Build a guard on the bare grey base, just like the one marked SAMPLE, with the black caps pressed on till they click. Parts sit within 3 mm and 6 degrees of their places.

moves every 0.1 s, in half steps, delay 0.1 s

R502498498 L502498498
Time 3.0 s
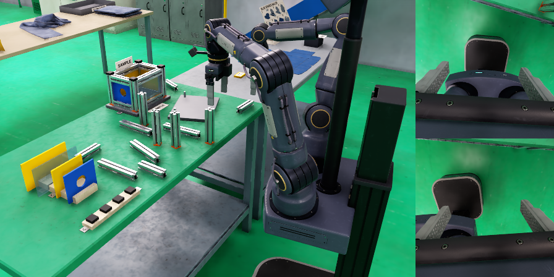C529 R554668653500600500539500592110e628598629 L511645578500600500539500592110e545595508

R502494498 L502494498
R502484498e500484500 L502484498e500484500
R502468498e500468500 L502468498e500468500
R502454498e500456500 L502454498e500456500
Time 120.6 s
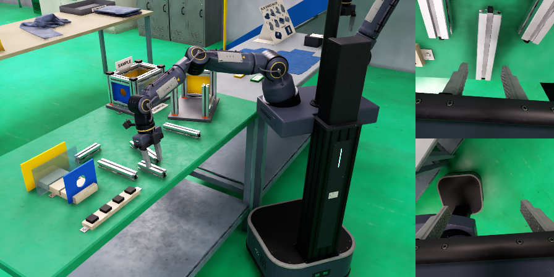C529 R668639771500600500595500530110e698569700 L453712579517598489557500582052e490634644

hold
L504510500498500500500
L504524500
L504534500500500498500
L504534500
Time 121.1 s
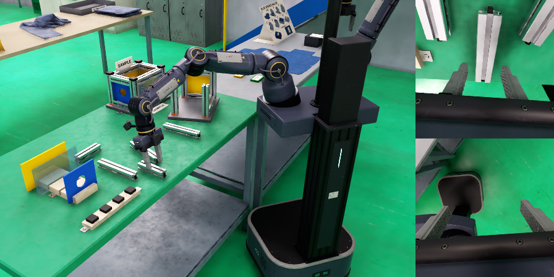C529 R668639771500600500595500530110e698569700 L453714579517598488557500582052e490635644

L504530500
L502522500
L502512500
hold
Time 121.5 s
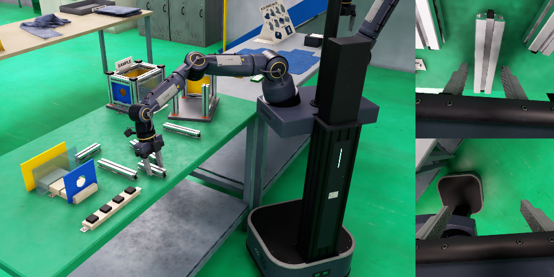C529 R668639771500600500595500530110e698569700 L453721579518598488557500582052e490639643

hold
L500496502500500500468
hold
L502498500
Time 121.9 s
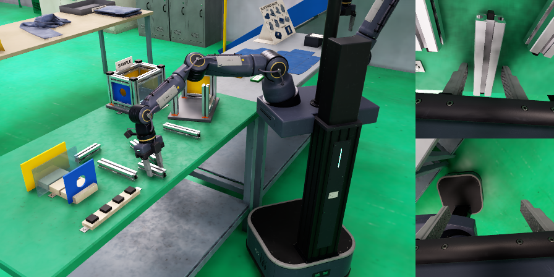C529 R668639771500600500595500530110e698569700 L453721579518598488557500582052e490640643

hold
hold
hold
hold
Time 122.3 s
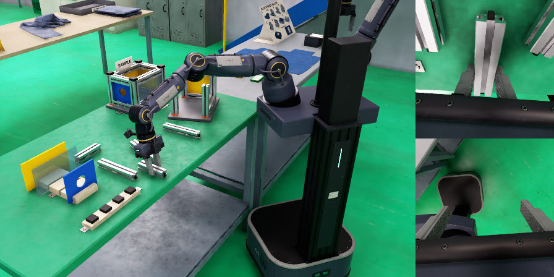C529 R668639771500600500595500530110e698569700 L453721579518598488557500582030e490640643

hold
L502496500
L502482502
L503464506
L506448520
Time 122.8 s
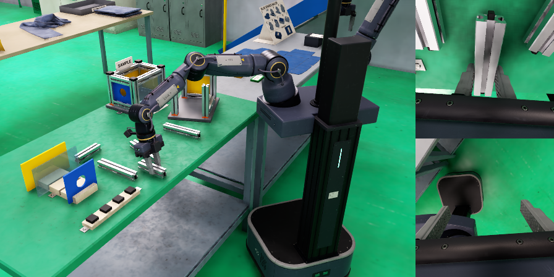C529 R668639771500600500595500530110e698569700 L453718579518598488557500582030e490637644

L511440535500498500500
L516442551500496500500
L519452555500494500500
L516466549500494500500
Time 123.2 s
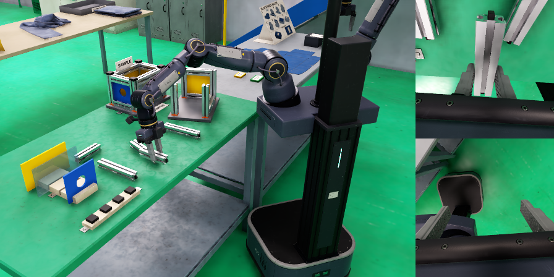C529 R668639771500600500595500530110e698569700 L456708588517598488555500584030e490625654

L511478533
L508488517
hold
hold
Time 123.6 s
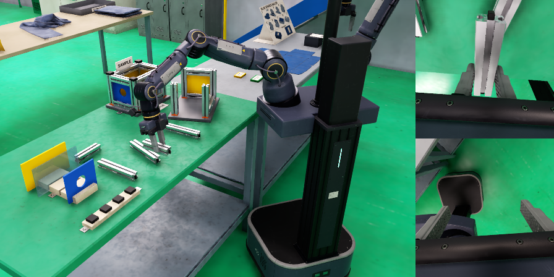C529 R668639771500600500595500530110e698569700 L457705593518598489553500584030e491621658

hold
L506490520500496500500
L512480543500494500500e505476540
L520470571500492500500e512458563
L526464588500490500500e521446575
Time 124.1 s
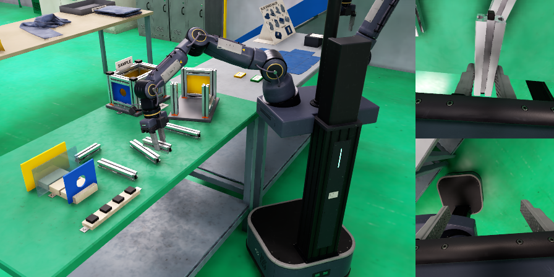C529 R668639771500600500595500530110e698569700 L458703597518598489552500586030e491619662

L529462600500490500500e529440576
L531464608500488500500e537438577
L531464606500488500500e542442571
L531462608502488500500e548442568
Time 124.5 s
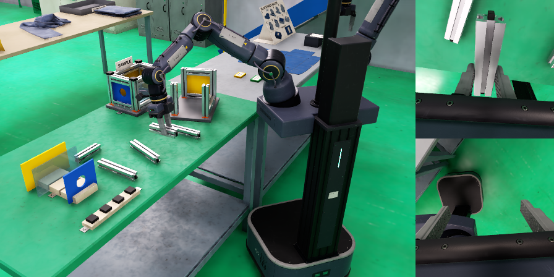C529 R668639771500600500595500530110e698569700 L464696619518598490544501590030e499603681

L531462608502488498500
L533464608500488498500
L531466608500488500500
L531464608500488500500e563458553
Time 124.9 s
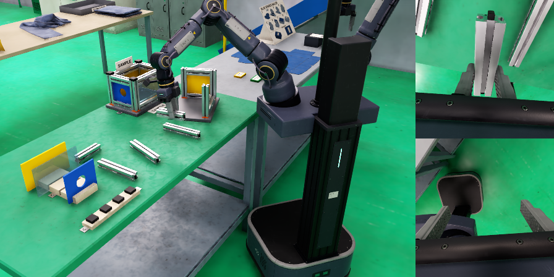C529 R668639771500600500595500530110e698569700 L470689641519598492537501593030e511592693

L531462606502488498500e562464549
L531464604502488500500e564468545
L531464606500486500500
L531464608500488500500
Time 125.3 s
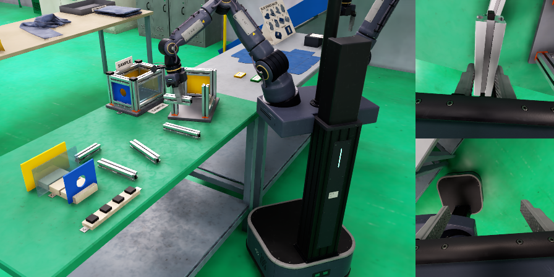C529 R668639771500600500595500530110e698569700 L475682660520598494529500596030e521587701

L529464608500488500500
L531466604502488498500e561486537
L529468602502490498500e557492537
L526476592500494500500e549496534
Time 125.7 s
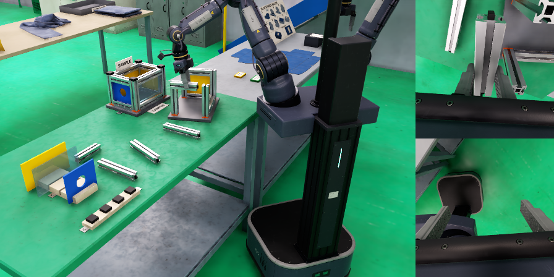C529 R668639771500600500595500530110e698569700 L482674685520598496520500598030e538582711

L518496565e530502523
L511514537e510508517
L505516512e499508508
L502506502502500500500
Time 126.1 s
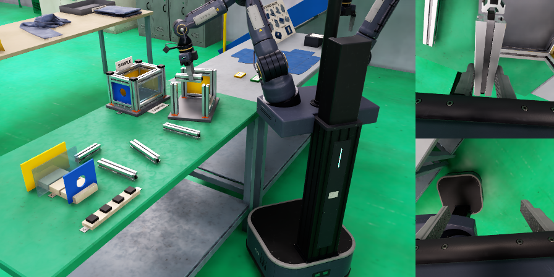C529 R668639772500600500595500530110e698569700 L485674698520598495518501598030e542583715

hold
hold
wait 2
L500498496
hold
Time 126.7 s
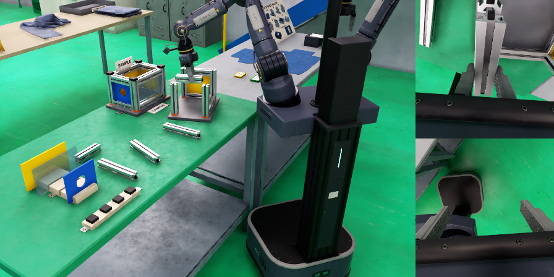C529 R668639771500600500595500530110e698569700 L485675698521598496518500598030e542582715

hold
hold
L502502498501500508500
L502506496503500514500
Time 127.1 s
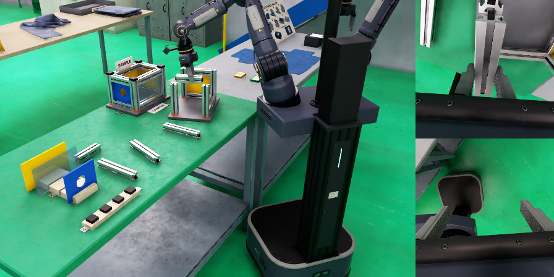C529 R668639771500600500595500530110e698569700 L485675698521598496518500598030e542582715

L502512498503500512500
L502514498
L502512498
L504506498
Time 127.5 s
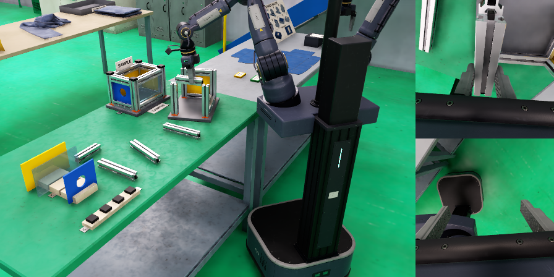C529 R668639771500600500595500530110e698569700 L485677697514599498518500598030e544581714

L506508497
L504512498500500498500
L500514498497500492500
L498516498497500488500
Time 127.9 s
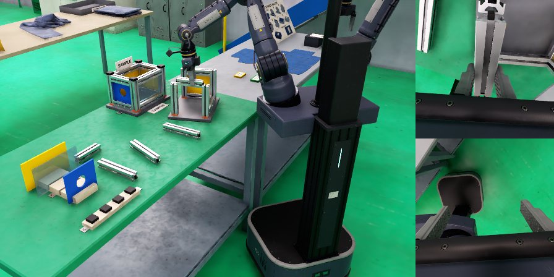C529 R668639771500600500595500530110e698569700 L486680697514599497518500598030e543582715

L498526498499500490500
L500538498
L502556498e473530518
L502574498
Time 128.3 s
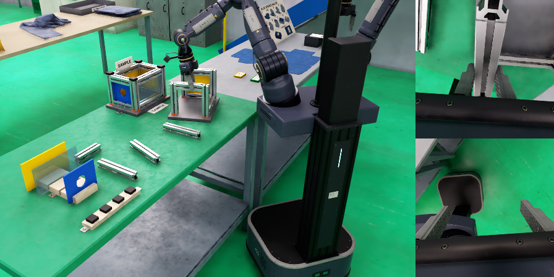C529 R668639771500600500595500530110e698569700 L485685697521598496518500598030e537586717

L500580498
L500582498
L502580498e464546519
L502578498e466550519
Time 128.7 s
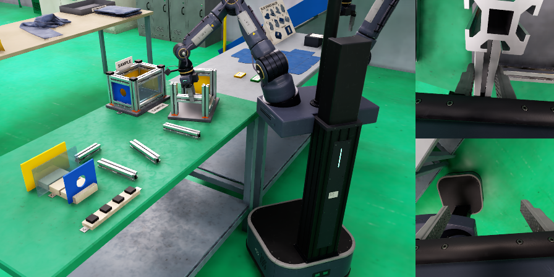C529 R668639772500600500595500530110e698569700 L485701697521598496518500598030e530594721

L500560498
L500546498
L500528498
L502520498
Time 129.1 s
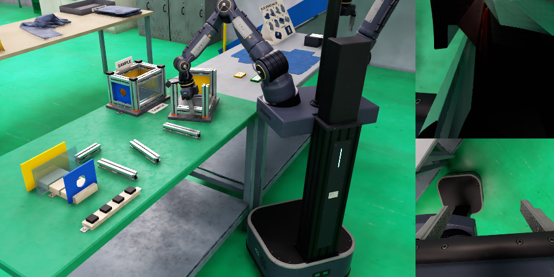C529 R668639771500600500595500530110e698569700 L486716697521598496518500598030e523604723

hold
L502504498
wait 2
L502504498500500500514
hold
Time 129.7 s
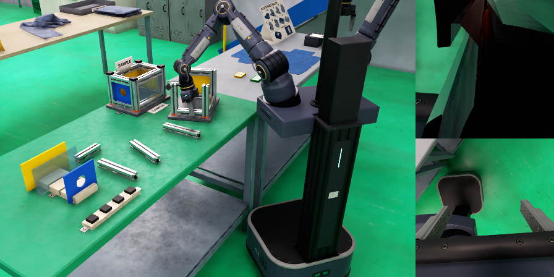C529 R668639771500600500595500530110e698569700 L485717697520598497518500598030e522604723

hold
hold
hold
hold
hold
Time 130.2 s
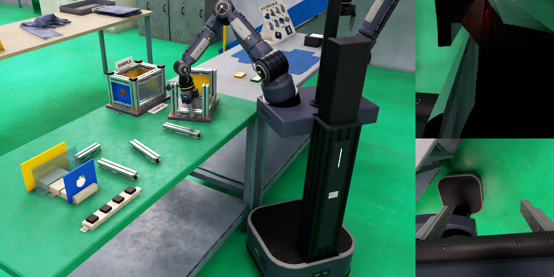C529 R668639771500600500595500530110e698569700 L486718697521598496518500598044e522604723

hold
L502478498
L502454498
L500434500
L502428500e534462495
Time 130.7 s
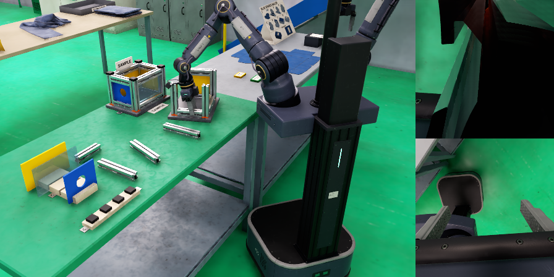C529 R668639771500600500595500530110e698569700 L486714697520598497518500598044e524601722

L502424500
L502424498
L500424498
L500424498
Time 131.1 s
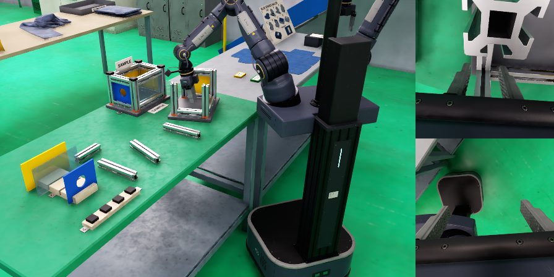C529 R668639772500600500595500530110e698569700 L486699697520598497518500598044e531593720

L502422498e535468485
L500426496498500500509e531472485
L492438483e516478481
L483456461500504500500e494486476
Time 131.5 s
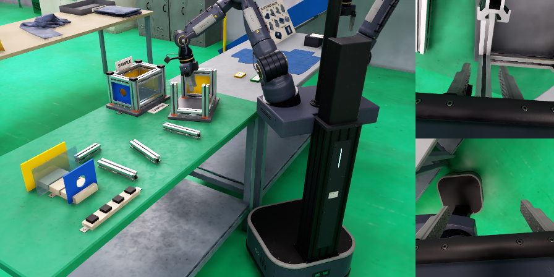C529 R668639772500600500595500530110e698569700 L485681697520598496518500598044e539584715

L470490432500510498500
L458518409500516498500
L453534398500520498500
L453536398500524498500
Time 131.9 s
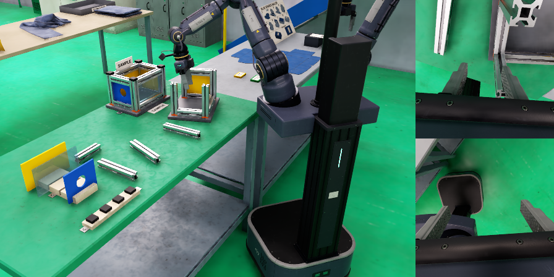C529 R668639772500600500595500530110e698569700 L480680685521598495524500597053e532585711

L453536400500524498500e427538468
L453536398498524500500e429544468
L453536398498524500500e431544464
L453536400500524500500e434544458
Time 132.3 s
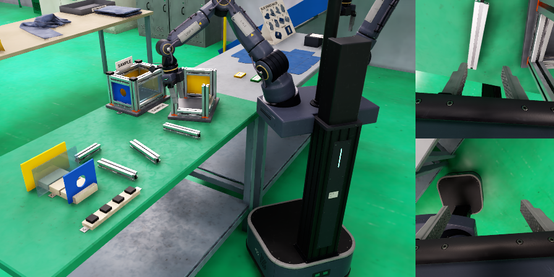C529 R668639771500600500595500530110e698569700 L470688664521597491540500592053e516592703

L453536398500526500500e436550451
L455536398498526500500
L455536400498524500500
L453536398498524500500
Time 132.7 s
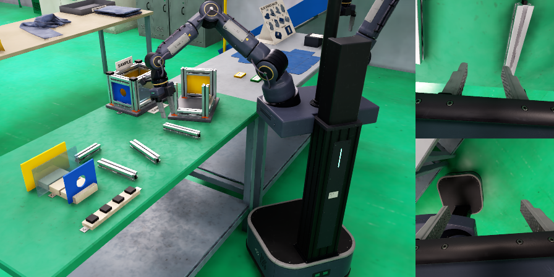C529 R668639771500600500595500530110e698569700 L459696641520597486557500582053e500605690

L453536398500524500500
L453536400500524500500
L456536405498520500500
L460536413498518500500
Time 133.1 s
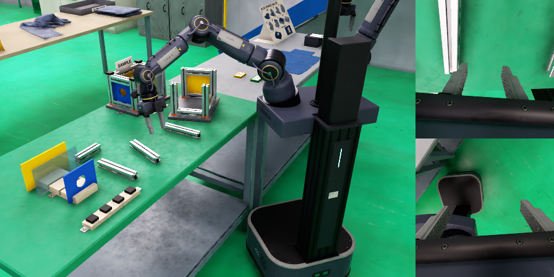C529 R668639771500600500595500530110e698569700 L450703623519597483569499572053e493614679

L470536436
L483530461500506502500
L493518485
hold
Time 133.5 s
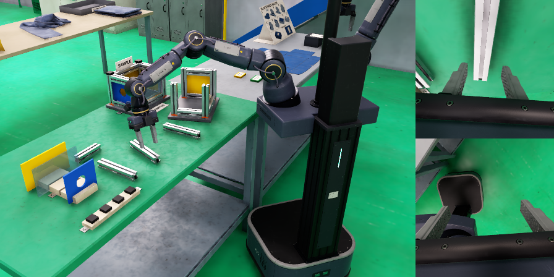C529 R667639771500600500595500530110e698569700 L444711609518597481575499566053e489625668

L500498502
hold
hold
hold
hold
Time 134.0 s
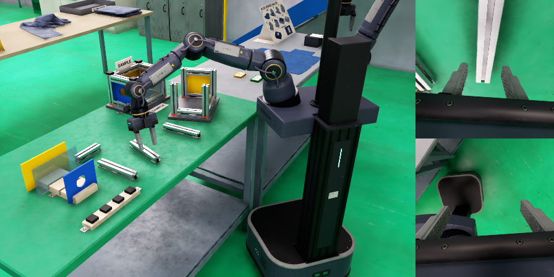C529 R668639771500600500595500530110e698569700 L443711609517597481575500566053e488626667

L502496502
hold
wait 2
L502512500e497514506
L502526500
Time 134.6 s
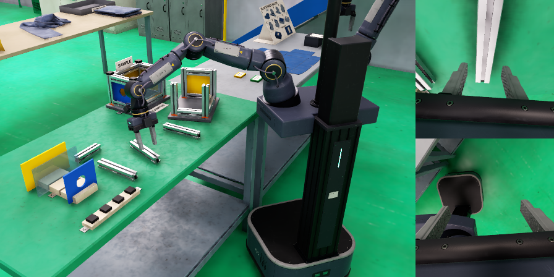C529 R668639771500600500595500530110e698569700 L443711609517597481575500566053e489626667

L502536500498500500500
L502536498
L502532500
L502524500
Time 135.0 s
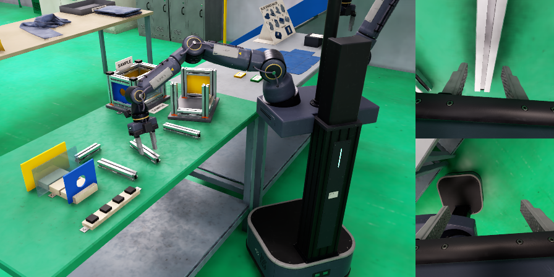C529 R668639771500600500595500530110e698569700 L443718609517597480575500566053e487631668

L502512500
hold
hold
L502498500500500500468
hold
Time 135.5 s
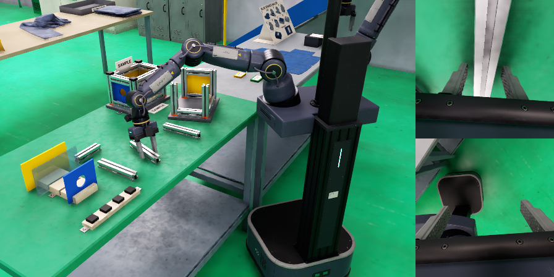C529 R668639771500600500595500530110e698569700 L443721609517596480575500566053e487633667

hold
hold
hold
hold
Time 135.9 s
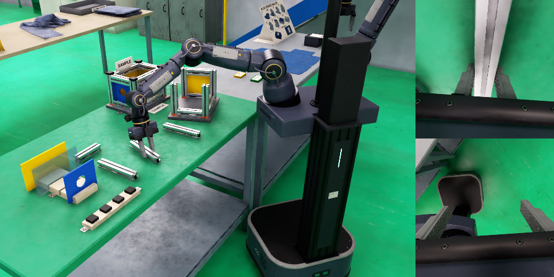C529 R668639771500600500595500530110e698569700 L443721609517596480575500566030e487633667

L502494500
L502482500
L502466504
L501450516500502500500
L501442530500504500500
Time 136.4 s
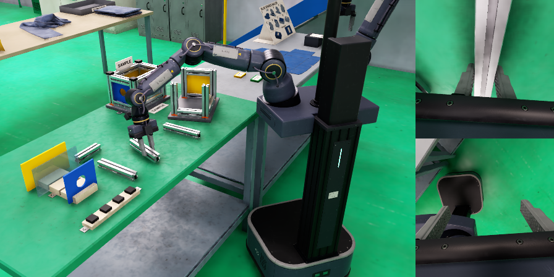C529 R667639771500600500595500530110e698569700 L443718609517596480575500566030e487631668

L499442540500508500500
L500450546502510500500
L499464540502508500500
L501476530500506500500
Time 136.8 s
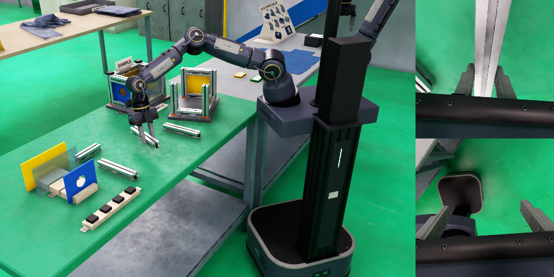C529 R668639771500600500595500530110e698569700 L443707618516597479579500562030e490620675

L501488516500504500500
hold
L502496500
hold
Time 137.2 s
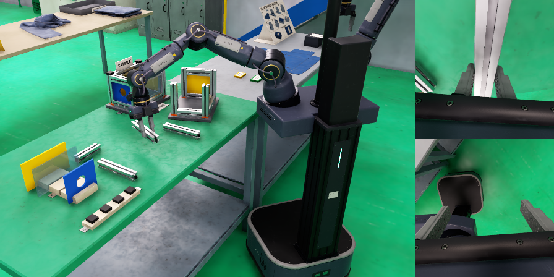C529 R668639771500600500595500530110e698569700 L442705621516596479580500560030e491619677

L502494502
L502486518500504500500e506494518
L501476538500510500500
L500466568500518500500
L497458587500522500500
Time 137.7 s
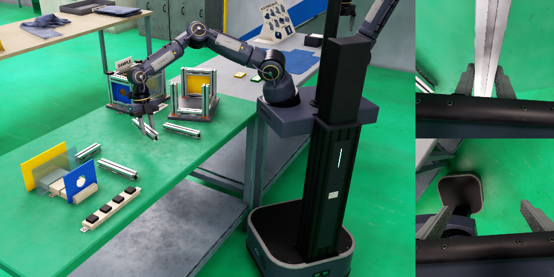C529 R668639771500600500595500530110e698570700 L442703625515596478582500557030e492617680

L497454603500524500500
L501452604500524500500e539456559
L505454606500526500500e543456558
L511452607502526500500e547456554
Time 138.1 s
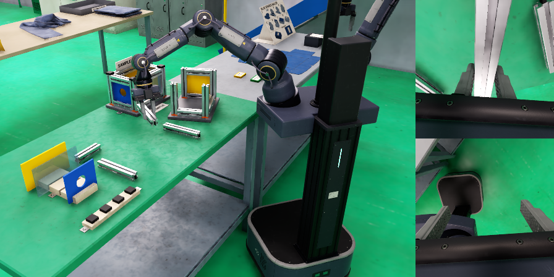C529 R668639771500600500595500530110e698569700 L442693647510596476591500541030e502605694

L515454605502526500500
L519452607500526500500
L525454602500524500500
L529454602500526500500
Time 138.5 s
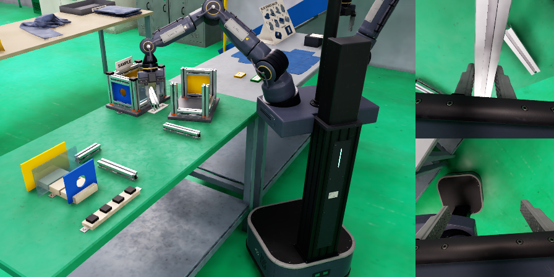C529 R668639771500600500595500530110e698569700 L444685666506596474597500525030e510598702

L535454599500526500500
L539454597500526500500
L543454599502526498500e560466523
L547456596502524498500e558472521
